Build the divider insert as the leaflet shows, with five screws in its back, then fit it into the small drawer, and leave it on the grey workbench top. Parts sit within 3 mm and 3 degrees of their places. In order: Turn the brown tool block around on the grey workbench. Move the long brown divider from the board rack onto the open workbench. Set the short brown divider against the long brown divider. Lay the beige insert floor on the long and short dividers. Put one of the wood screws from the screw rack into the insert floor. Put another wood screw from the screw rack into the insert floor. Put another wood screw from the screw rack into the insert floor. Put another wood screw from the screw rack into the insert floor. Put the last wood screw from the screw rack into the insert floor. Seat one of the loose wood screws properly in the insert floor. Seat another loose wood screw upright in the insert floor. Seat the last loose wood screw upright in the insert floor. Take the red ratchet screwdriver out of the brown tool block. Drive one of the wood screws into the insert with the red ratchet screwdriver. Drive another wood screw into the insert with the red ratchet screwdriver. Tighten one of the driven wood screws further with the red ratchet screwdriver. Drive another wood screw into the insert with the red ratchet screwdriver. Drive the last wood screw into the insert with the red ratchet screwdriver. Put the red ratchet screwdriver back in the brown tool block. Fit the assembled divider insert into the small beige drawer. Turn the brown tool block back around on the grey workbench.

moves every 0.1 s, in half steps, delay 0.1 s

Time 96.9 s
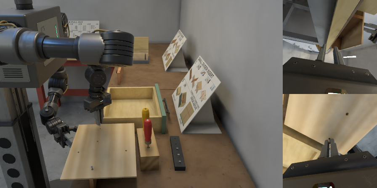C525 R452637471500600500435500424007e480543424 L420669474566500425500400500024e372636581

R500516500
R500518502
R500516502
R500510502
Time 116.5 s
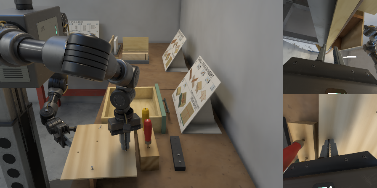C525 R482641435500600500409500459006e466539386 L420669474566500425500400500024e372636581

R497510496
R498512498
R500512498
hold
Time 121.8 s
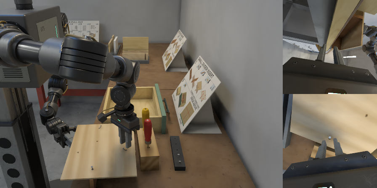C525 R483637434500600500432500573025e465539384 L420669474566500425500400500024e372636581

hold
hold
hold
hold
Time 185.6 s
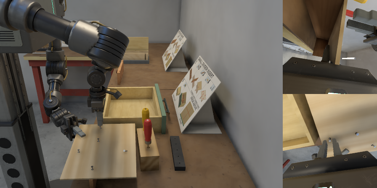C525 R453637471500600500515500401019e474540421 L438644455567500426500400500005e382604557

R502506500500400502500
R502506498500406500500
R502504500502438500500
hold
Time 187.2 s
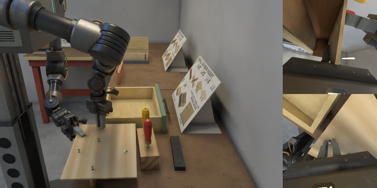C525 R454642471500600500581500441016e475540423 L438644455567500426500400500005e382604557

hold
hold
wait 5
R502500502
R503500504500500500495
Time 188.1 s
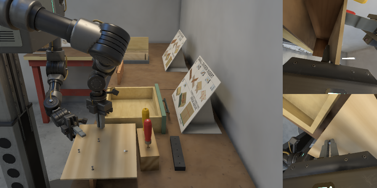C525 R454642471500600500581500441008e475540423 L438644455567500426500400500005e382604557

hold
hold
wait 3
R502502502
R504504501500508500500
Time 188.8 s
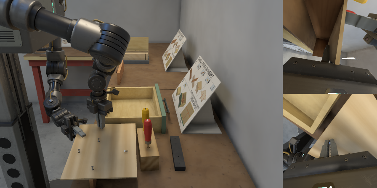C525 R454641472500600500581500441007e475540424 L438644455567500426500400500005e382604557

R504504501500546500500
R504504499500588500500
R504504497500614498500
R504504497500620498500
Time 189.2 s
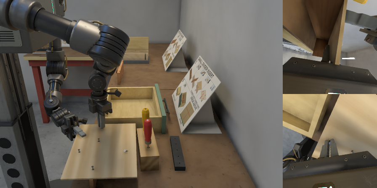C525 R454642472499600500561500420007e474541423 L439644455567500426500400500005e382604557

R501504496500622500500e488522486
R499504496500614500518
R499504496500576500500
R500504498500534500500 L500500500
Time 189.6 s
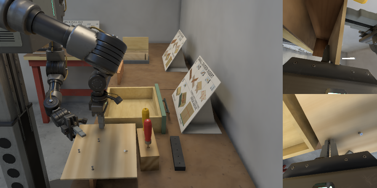C525 R455642471500600500485500401011e472545419 L438644455567500426500400500005e382604557

hold
R500498500
R500482498
R500468498
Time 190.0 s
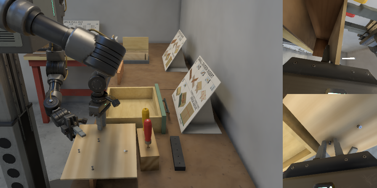C525 R455642471500600500470500405025e472547419 L438644455567500426500400500005e382604557

R500468498
R498478500
R498488500
hold
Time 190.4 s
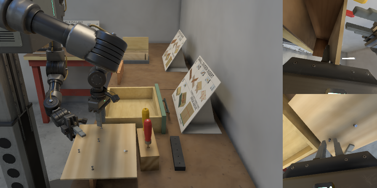C525 R454637471500600500470500405025e473543418 L438644455567500426500400500005e382604557

hold
hold
R509496491500536500492
R517492477500572498500
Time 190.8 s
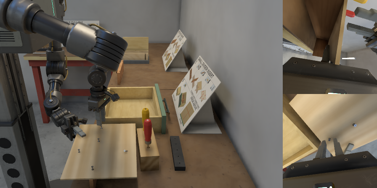C525 R455636470500600500463500407025e473543418 L438644455567500426500400500005e382604557

R532494453500592498500
R543500433500594500500e482488428
R557504415500596500500
R562504407500594500500
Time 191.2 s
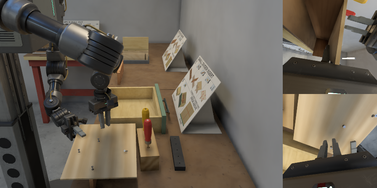C525 R461635461500600500419500441017e471542408 L438644455567500426500400500005e382604557

R567502402500592500500
R567500404500592500500
R565504412500594500500
R554510422500594500500
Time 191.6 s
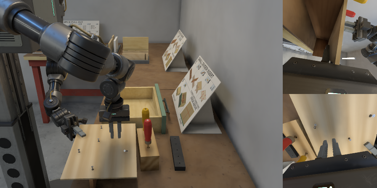C525 R476636440500600500401500510017e462539388 L438644455567500426500400500005e382604557

R538518442500592500500e477504469
R527522460500588498500
R514516482500558498500
hold
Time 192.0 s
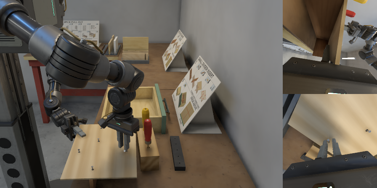C525 R482639431500600500419500559017e459540384 L438644455567500426500400500005e382604557

R500500500
R500500500
hold
R500502500
R501506496
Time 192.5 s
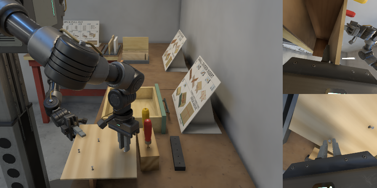C525 R482640431501600500422501563017e458541383 L438644455567500426500400500005e382604557

R501512496500500502500
R501516496
R500514500
hold
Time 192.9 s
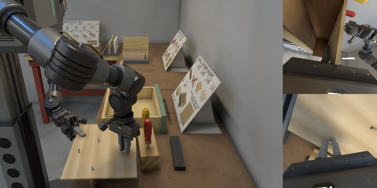C525 R482642430500600500422500563017e458542384 L438644455567500426500400500005e382604557

R498504500
hold
R500500500500500500492
hold
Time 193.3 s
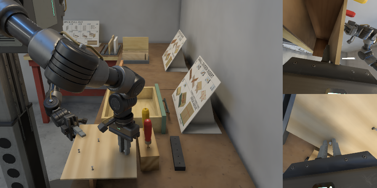C525 R482643430500600500422500563017e458543384 L438644455567500426500400500005e382604557

hold
hold
hold
hold
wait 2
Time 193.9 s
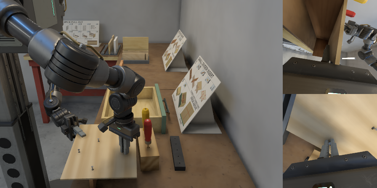C525 R482643430500600500422500563008e458543384 L438644455567500426500400500005e382604557

R500498502
R500494502
R503492506
R505494507
R505496509
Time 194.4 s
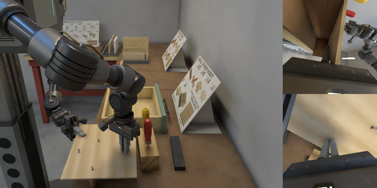C525 R483642431500600500422500563008e458542384 L438644455567500426500400500005e382604557

R505496507
R505498507
R505498505
hold
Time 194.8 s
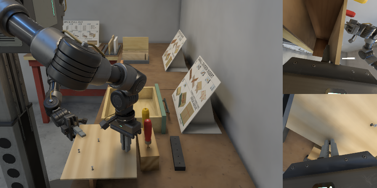C525 R484641432500600500422500563008e459542385 L438644455567500426500400500005e382604557

hold
hold
hold
hold
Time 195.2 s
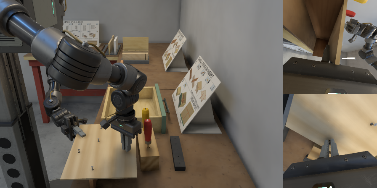C525 R484641432500600500422500563008e459542386 L438644455567500426500400500005e382604557

R500500500500500500495
hold
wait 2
R500496500
R498488498
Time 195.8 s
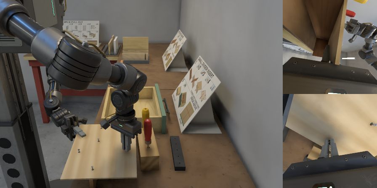C525 R484641432500600500422500563006e459542386 L438644455567500426500400500005e382604557

R500482500
R500480500
R500484500
R500488500
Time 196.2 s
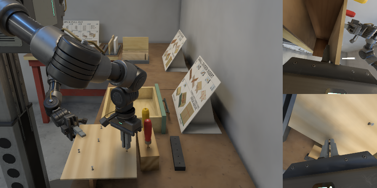C525 R484638432500600500422500563006e459540385 L438644455567500426500400500005e382604557

R500492502
hold
hold
hold
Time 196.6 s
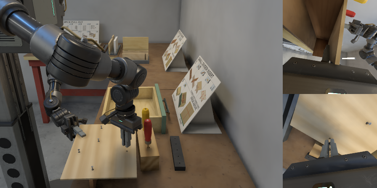C525 R484636432500600500422500563006e460539384 L438644455567500426500400500005e382604557

R497506496
R495512493
R493514491
R495510495
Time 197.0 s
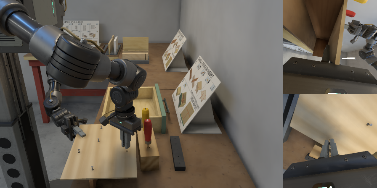C525 R483638431499600500422500563006e459540384 L438644455567500426500400500005e382604557

R498510498
R500512500
R500514500
R500512500500500498515
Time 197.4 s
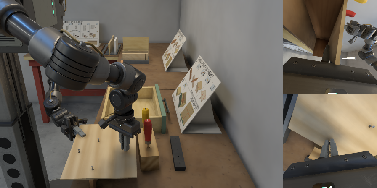C525 R483640431499600500422500563006e458541384 L438644455567500426500400500005e382604557

hold
hold
R502500502500500500488
R505500505
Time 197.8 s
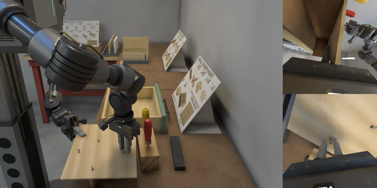C525 R483641431500600500422500563021e458542384 L438644455567500426500400500005e382604557

R505500507
R505498505
R505498505
R505496505
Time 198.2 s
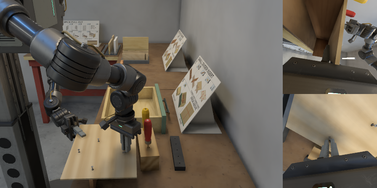C525 R484641432500600500422500563008e459542385 L438644455567500426500400500005e382604557

R503498504
hold
R500500500500500500492
hold
hold
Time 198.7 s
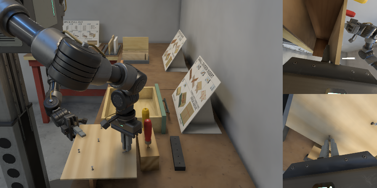C525 R484641433500600500422500563008e459542386 L438644455567500426500400500005e382604557

hold
hold
R500492500
R500484498
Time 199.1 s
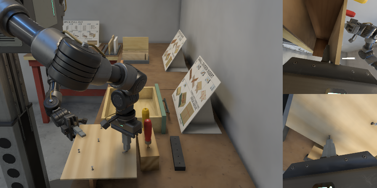C525 R484641432500600500422500563000e459542386 L438644455567500426500400500005e382604557

R500478498
R498480498
R500484498
R498490500
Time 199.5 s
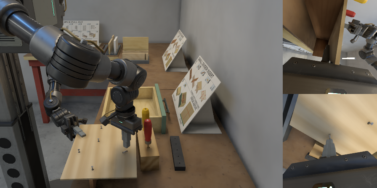C525 R484637432500600500422500563000e459540384 L438644455567500426500400500005e382604557

R500494500
hold
hold
hold
R494496497500458500515e504486497
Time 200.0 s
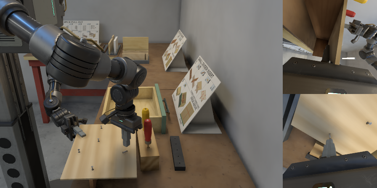C525 R484636432500600500422500563000e459540384 L438644455567500426500400500005e382604557

R489492493500416500500
R486490490498392500500
R486492490498390500500
R488492488498390500500e505474495
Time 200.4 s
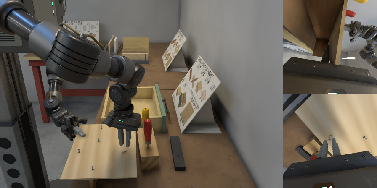C525 R482635431500600500403500522015e460536383 L438644455567500426500400500005e382604557

R488494489498390500500e506474497
R495496493496390499500e508478503
R497500496496388499500e506484501
R502502500495390497500
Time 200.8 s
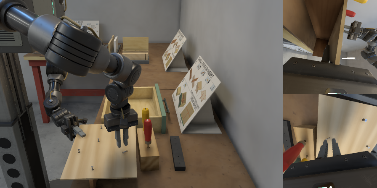C525 R480634429501600498414500449015e461532382 L438644455567500426500400500005e382604557

R502502502497390494500
R502504502499390494500e499486494
R502508500499390494500
R502510502499390492500
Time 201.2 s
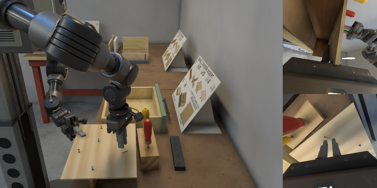C525 R481635429506600499482501402015e461529382 L438644455567500426500400500005e382604557

R503512504501390492500
R501510504503390492500e492492487
R501512504505396491500e492488485
R501516504503432494500e493502491
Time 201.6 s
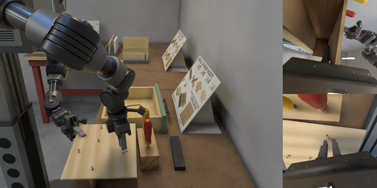C525 R481637429510599505546500411015e460528380 L438644455567500426500400500005e382604557

R502520502502472498500e491518495
R500516500
hold
R500500500
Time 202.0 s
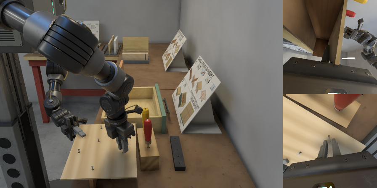C525 R481640430510599510571500429015e459530379 L438644455567500426500400500005e382604557

R500498500500500500500
hold
R500504500
R500510500
R500516500
